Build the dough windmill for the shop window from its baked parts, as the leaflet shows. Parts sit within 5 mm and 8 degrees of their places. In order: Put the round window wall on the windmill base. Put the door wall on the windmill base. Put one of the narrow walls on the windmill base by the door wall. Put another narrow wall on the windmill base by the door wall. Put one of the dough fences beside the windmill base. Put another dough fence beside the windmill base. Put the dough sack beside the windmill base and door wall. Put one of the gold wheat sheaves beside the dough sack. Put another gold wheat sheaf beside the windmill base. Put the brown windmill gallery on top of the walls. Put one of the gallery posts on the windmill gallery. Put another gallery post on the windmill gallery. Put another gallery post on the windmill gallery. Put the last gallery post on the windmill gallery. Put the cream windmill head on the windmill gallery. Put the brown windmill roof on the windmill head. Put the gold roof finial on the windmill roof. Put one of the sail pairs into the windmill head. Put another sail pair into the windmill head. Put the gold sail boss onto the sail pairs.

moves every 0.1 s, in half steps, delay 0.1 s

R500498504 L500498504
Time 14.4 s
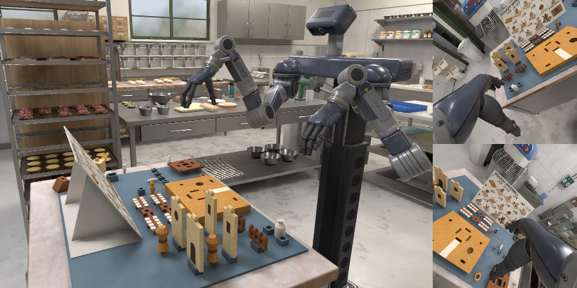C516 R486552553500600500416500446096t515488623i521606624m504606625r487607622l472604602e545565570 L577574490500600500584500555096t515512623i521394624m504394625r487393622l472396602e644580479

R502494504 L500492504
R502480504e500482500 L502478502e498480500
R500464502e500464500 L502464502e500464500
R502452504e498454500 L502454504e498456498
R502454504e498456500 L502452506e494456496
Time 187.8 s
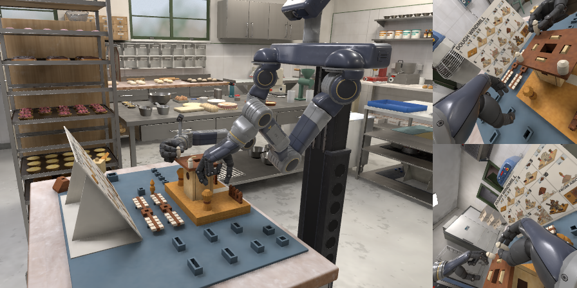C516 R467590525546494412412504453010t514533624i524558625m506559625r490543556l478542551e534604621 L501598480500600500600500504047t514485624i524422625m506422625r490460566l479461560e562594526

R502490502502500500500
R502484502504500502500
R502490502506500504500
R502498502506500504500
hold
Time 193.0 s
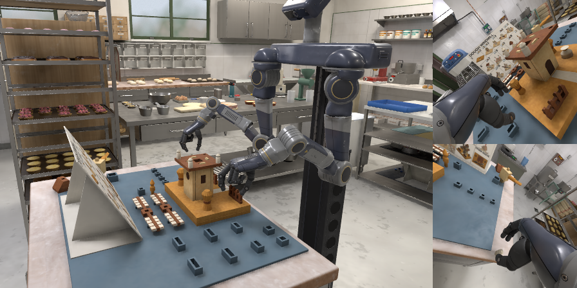C516 R473619628502600495403500478038t515520624i524573625m507573625r490540566l479539560e558607615 L514608487469595498595531504047t514485624i524422625m506422625r490460566l479461560e608607525

hold
hold
R502500500
R502502500
R502516498502500500500
R502530498
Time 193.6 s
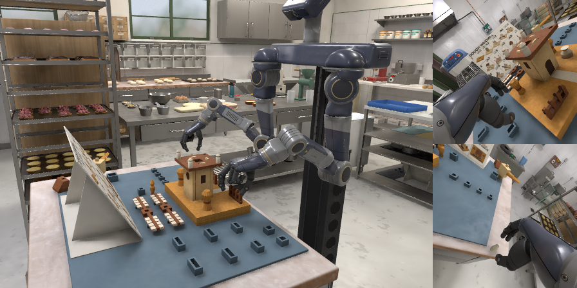C516 R473620631500600499402500478038t515520624i524573625m507573625r490540566l479539560e559607614 L514608487469595498595531504047t514485624i524422625m506422625r490460566l479461560e608607525

R502538498
R502538498
R502530500
R502520500
R502510500
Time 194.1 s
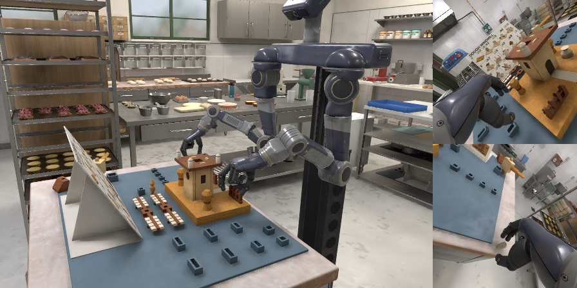C516 R473630631500600500402500478038t515520624i524573625m507573625r490540566l479539560e562606609 L514608487469595498595531504047t514485624i524422625m506422625r490460566l479461560e608607525

hold
hold
hold
Rt500508500i500493500m500492500
Rt500512500i500489500m500488500
Rt500511500i500489500m500488500
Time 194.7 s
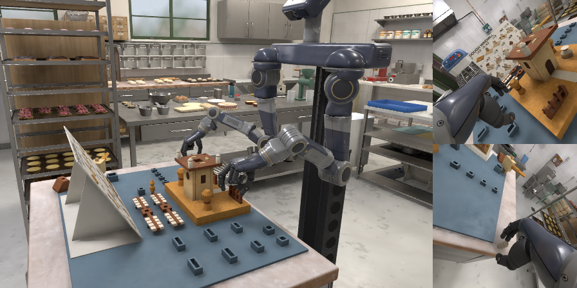C516 R473631631500600500402500478030t515524624i524569625m507569625r490540566l479539560e562606609 L514608487469595498595531504047t514485624i524422625m506422625r490460566l479461560e608607525

Rt500510500i500490500
Rt501509497i499496499m500496498r500500499l500500499
Rt500501500i500498500m500497500r500501500l501500500
Rt501507498i499495499m500496499r500500499
Rt502522491i498487495m499489495r500501498l500501498
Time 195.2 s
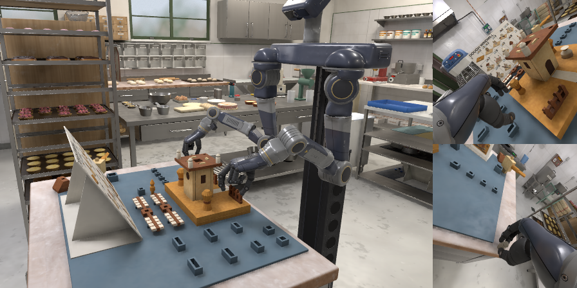C516 R473631631500600500402500478011t515534624i524560625m507559625r490540566l479539559e562606609 L514608487469595498595531504047t514485624i524422625m506422625r490460566l479461560e608607525

Rt503529487i497485494m499487493r500500497l500500497
Rt503525489i498488495m499489494r500500497l501500497
Rt503523491m499488495r500500497l501501498
Rt502522491r500500497l501501498
R502486498t502521492m500489495r500500497l500500498
